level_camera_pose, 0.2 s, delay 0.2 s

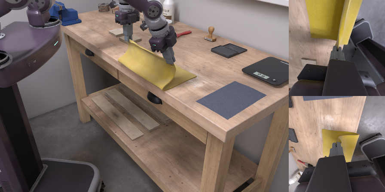R 89 436 923, 32 93 18, -58 34 -74, 3. L -81 432 1150, -1 100 0, -80 -1 -61, 4. Camera 703, -1 54 84, 100 2 0
R522609481532593518442534426003 L480608538499600500420499439004

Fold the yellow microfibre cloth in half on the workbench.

R525612482534592520442537427000 L482611539500600500420500440000
